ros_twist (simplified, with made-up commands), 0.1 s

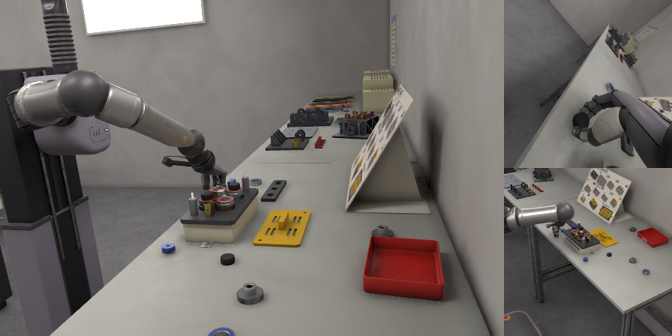R 429 32 12, 0 0 -100, 21 98 0, 22, tips 12 21 104, 21 56 105, 5 55 105, -8 36 47. Base. Camera 845 -1004 380, -27 93 -25, 96 26 -8

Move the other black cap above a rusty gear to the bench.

twist: {linear: {x: 0.003, y: 0.000, z: 0.003}, angular: {x: 0.00, y: 0.00, z: 0.00}}
gripper: {position: 0.006}
thumb: {thumb_x: -0.005, thumb_y: -0.027, thumb_z: 0.006}
index: {index_x: 0.004, index_y: 0.019, index_z: 0.005}
middle: {middle_x: 0.002, middle_y: 0.013, middle_z: 0.002}
ring: {ring_x: 0.000, ring_y: 0.000, ring_z: 0.000}
cmd_vel: {linear: {x: 0.000, y: 0.000}, angular: {z: 0.00}}
